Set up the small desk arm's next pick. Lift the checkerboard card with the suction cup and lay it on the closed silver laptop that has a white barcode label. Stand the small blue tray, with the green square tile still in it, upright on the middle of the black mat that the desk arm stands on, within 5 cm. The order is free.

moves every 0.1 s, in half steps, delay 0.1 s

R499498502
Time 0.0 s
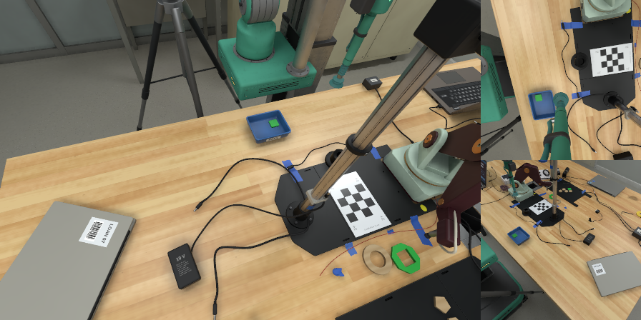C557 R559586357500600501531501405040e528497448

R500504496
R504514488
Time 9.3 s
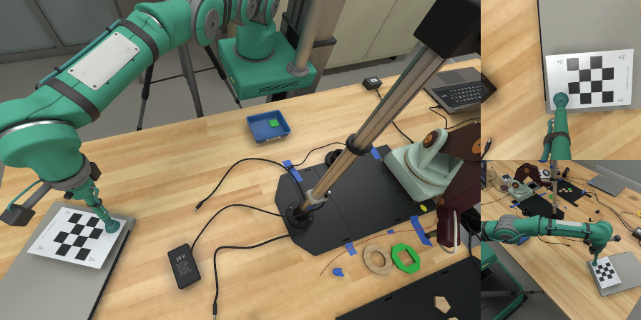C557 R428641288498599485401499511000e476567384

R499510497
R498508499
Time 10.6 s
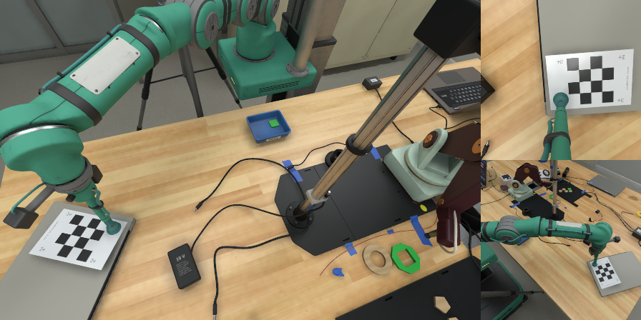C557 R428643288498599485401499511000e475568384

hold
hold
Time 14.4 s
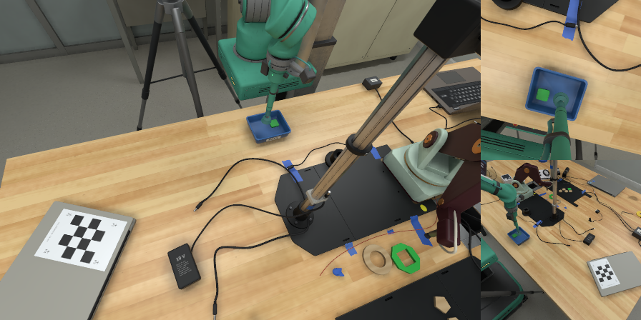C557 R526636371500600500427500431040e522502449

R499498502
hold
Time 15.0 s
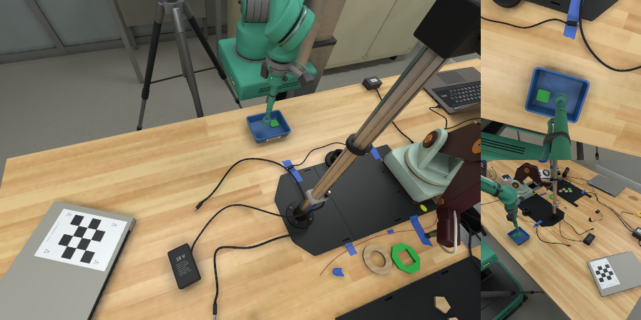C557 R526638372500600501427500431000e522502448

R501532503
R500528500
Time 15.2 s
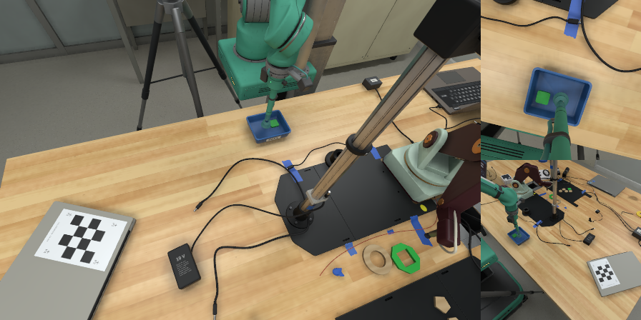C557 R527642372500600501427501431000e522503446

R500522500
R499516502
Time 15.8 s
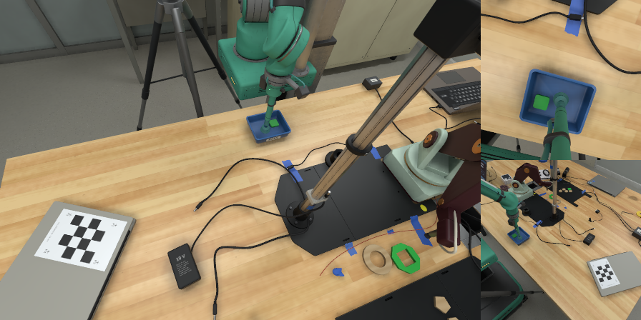C557 R527647372500600500427500431000e523505442

hold
R497494501
R498478499
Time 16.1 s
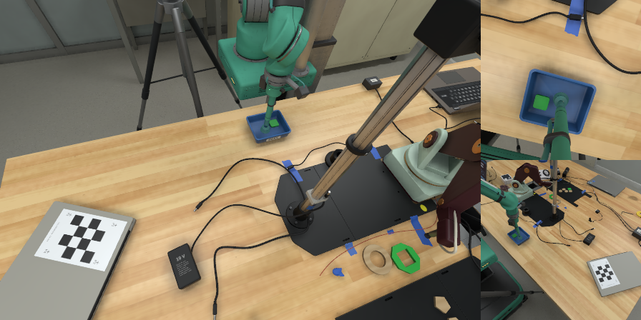C557 R527647372500600500427501431000e523505442

R506456494
R513444489
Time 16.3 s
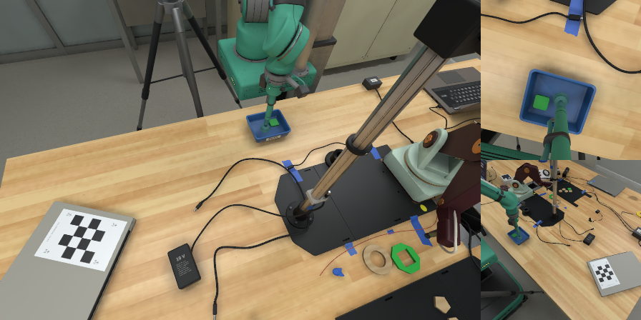C557 R527645372500600500427500431000e522505443

R524436476501500498500
R534438461
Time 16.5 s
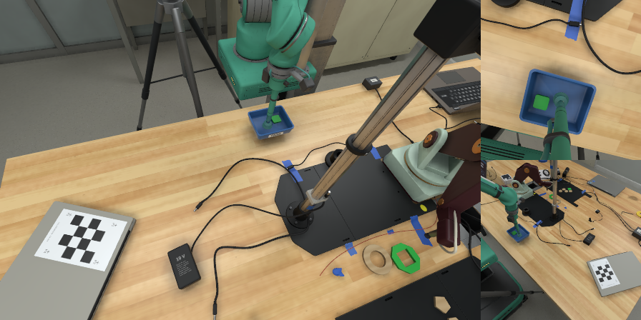C557 R528639371500600500427500431000e523503446

R545450449
R554468440500500500500
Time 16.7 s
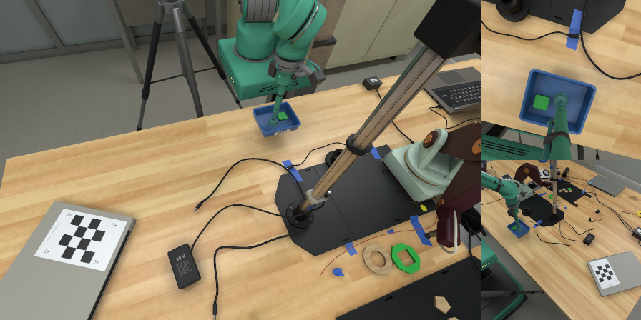C557 R532632367501600500427501431000e523502446

R561486435
R564498430
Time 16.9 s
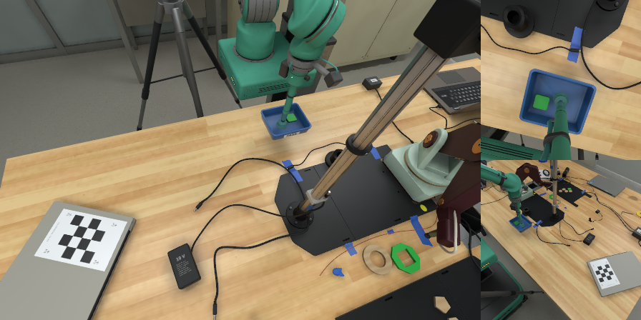C557 R538629361500600501427501431000e525503442

R567506429
R570508428496500498500
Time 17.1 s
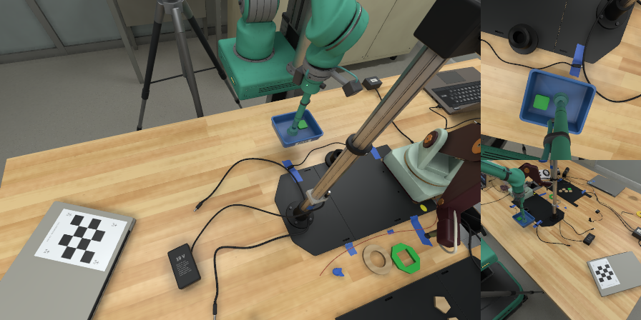C557 R545628353500600501428500431000e528505435

R571506426
R572504427
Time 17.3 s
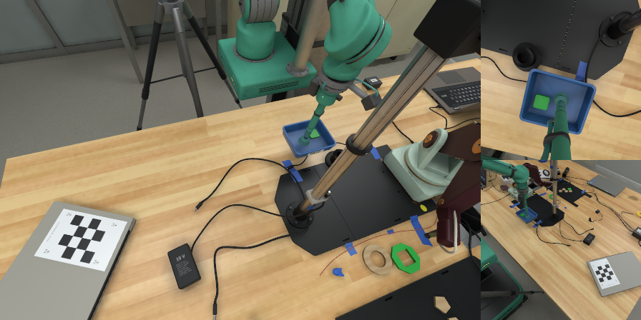C557 R553629345500600501427500431000e532509427

R571502426
R570500428
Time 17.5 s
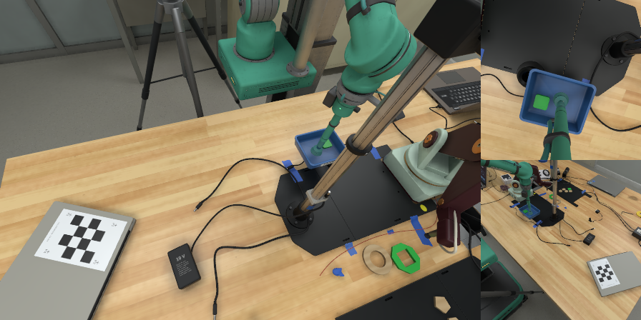C557 R561630337500600500428500431000e536513420

R567502429
R561506433
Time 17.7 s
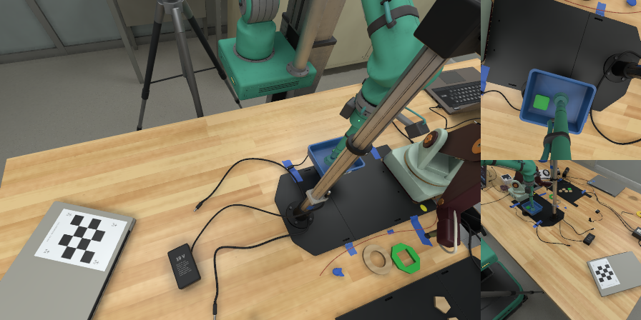C557 R569630329500600500427500431000e540518413

R551512443499500497500
R540520455
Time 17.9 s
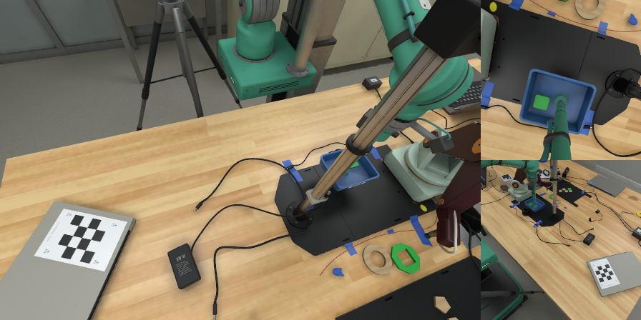C557 R576631322500600501427500431000e545523407

R528536469
R517546480
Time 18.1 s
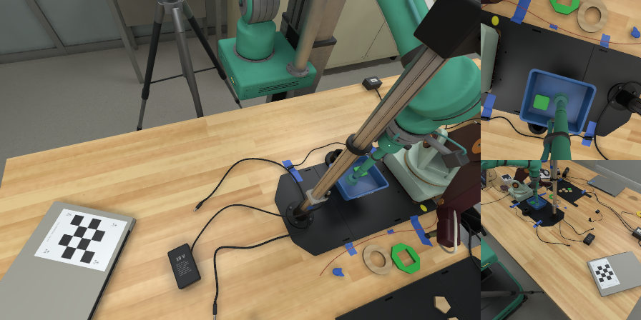C557 R580633317500600501427501431000e547528402

R507544490
R500536496
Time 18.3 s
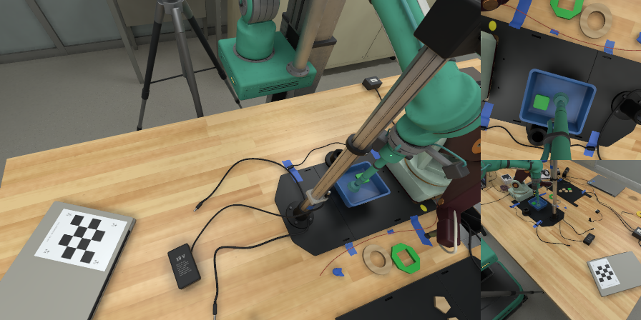C557 R583638314500600501427501431000e549532399

R498524499
R498516499
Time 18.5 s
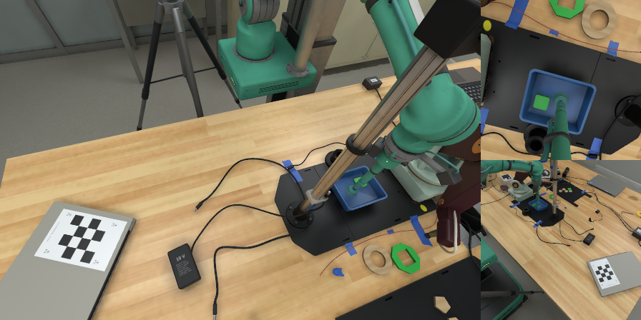C557 R583643314501600500427501431000e549534398

R500510500
R500510500
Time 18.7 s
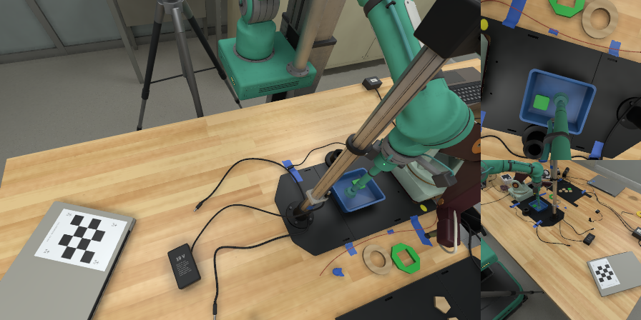C557 R583645314501600500427501431000e550535398

hold
hold
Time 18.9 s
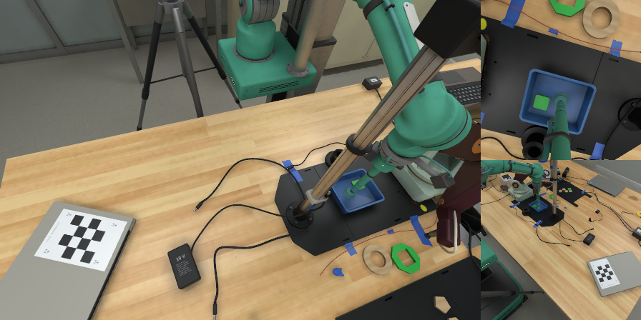C557 R583645314501600500427501431000e550535397

R499504502500500500530
hold
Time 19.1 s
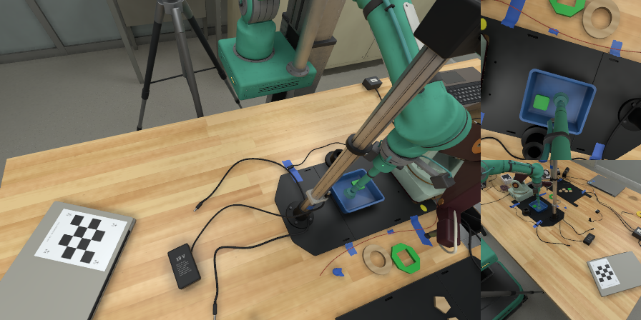C557 R583645314501600500427501431000e550535397

hold
hold
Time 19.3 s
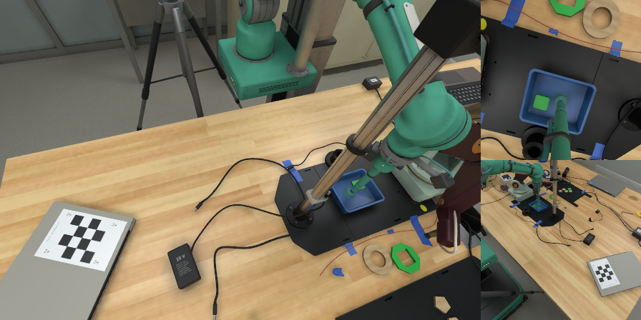C557 R583645314501600500427501431000e550535397

hold
hold
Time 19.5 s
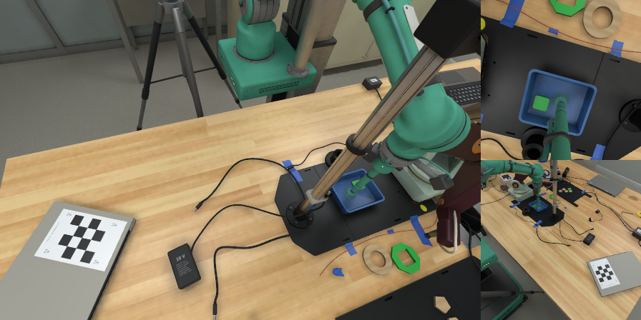C557 R583646314501600500427501431040e550536397

R499496502
R499494502
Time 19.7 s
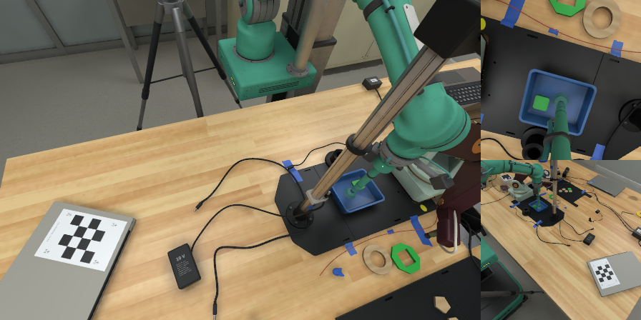C557 R583646314501600500427501431040e550535397

R499488502
R499478502
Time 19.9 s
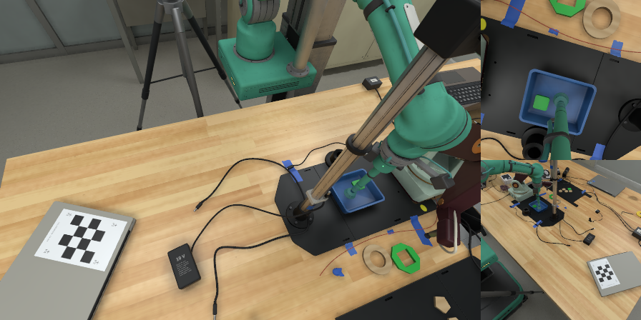C557 R583646314501600500427501431040e550535397

R500464504
R499452511
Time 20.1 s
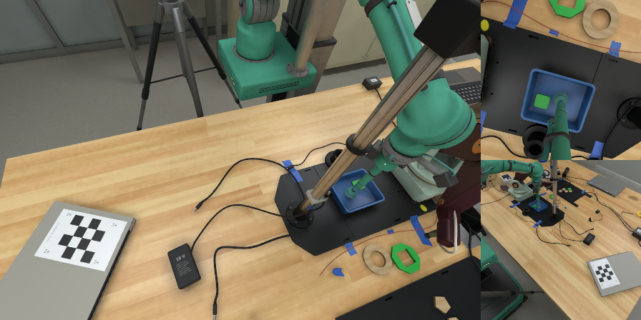C557 R583643314501600500427501431040e550534398

R494444524
R489440537
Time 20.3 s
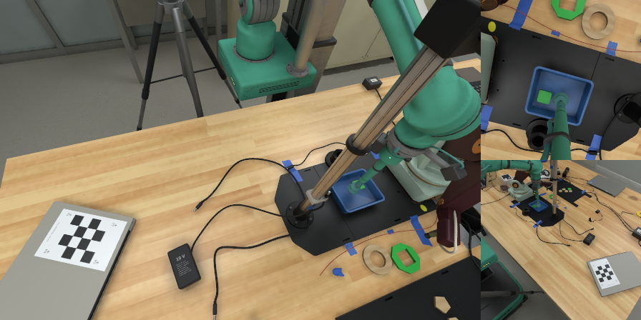C557 R583638315501600500428501431040e549532400

R485442553
R481448569
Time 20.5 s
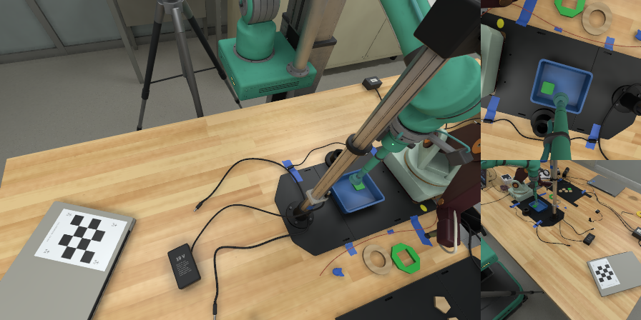C557 R582631320501600500427500431040e548527404

R479454577
R479458577
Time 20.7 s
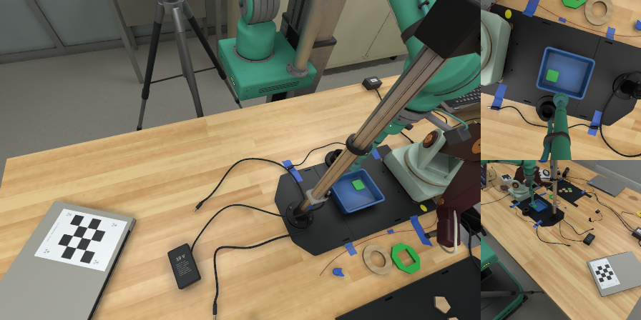C557 R580626328501600499427500431040e545520411

R480468571
R483474559
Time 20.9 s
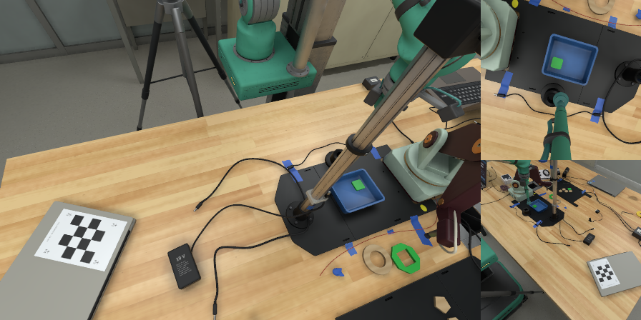C557 R578622336501600499427500431040e543514419

R487480545
R489484533
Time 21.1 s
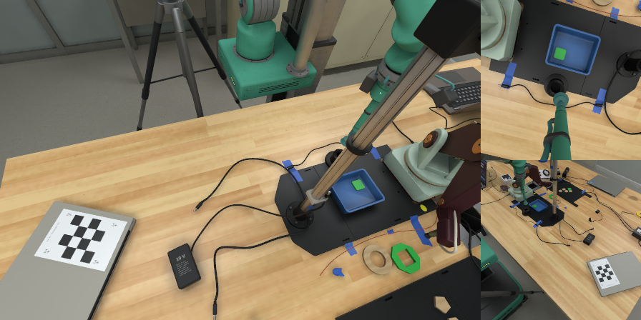C557 R576620342501600499427500431040e540511424

R491490520
hold
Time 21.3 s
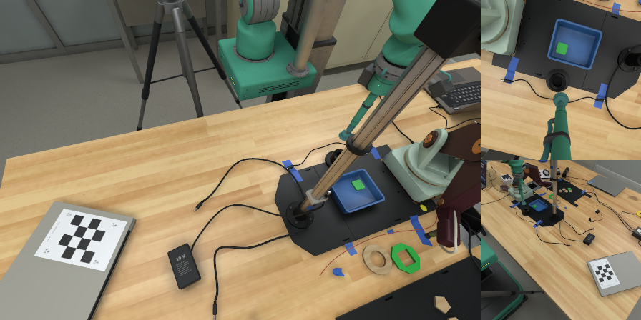C557 R575619345501600500427500431040e539509428

hold
hold
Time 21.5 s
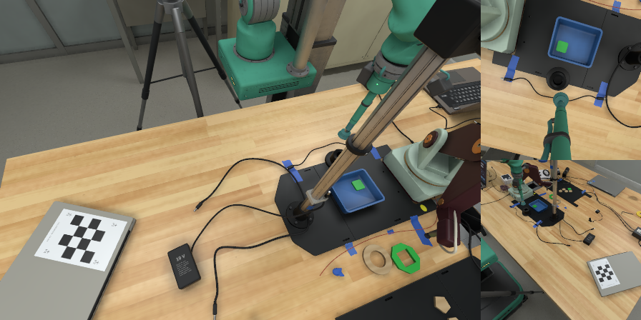C557 R575619345501600500427501431040e539509428

R499496502
hold
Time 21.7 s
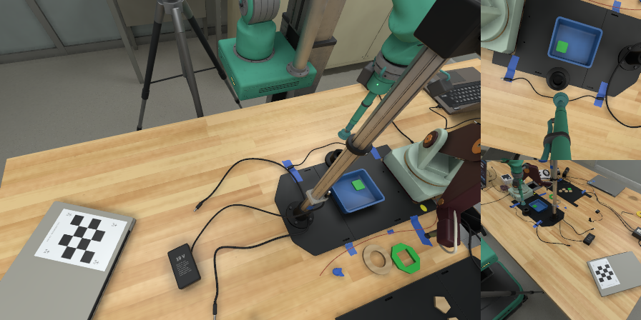C557 R575618345501600500427501431040e539509428

hold
hold
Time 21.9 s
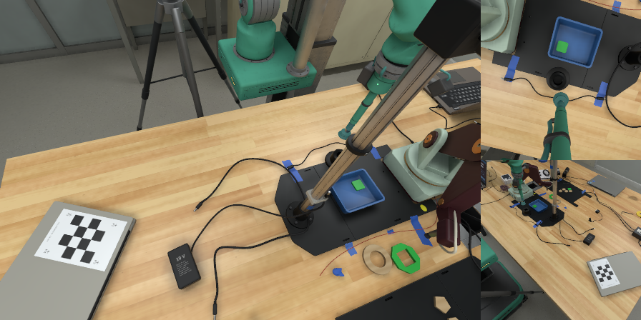C557 R575618345501600500427501431040e539509428

hold
hold
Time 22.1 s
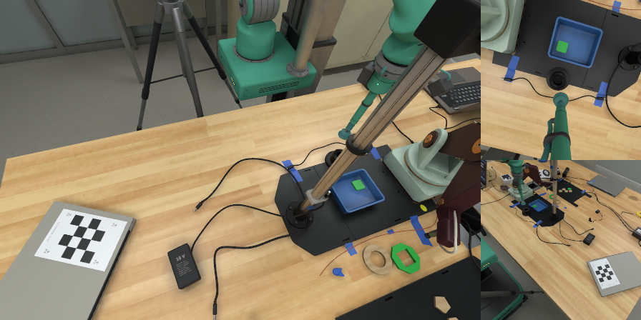C557 R575618345501600500427501431040e539509428

hold
hold
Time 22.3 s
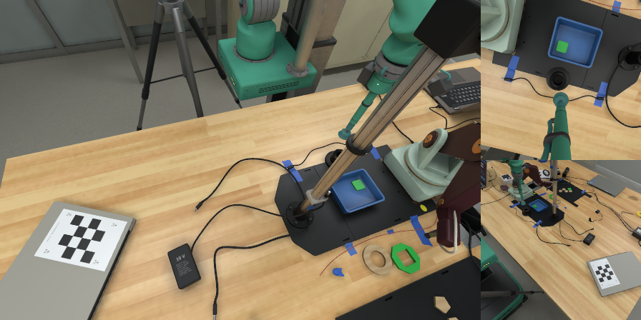C557 R575618345501600500427501431040e539509428

hold
hold
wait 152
done
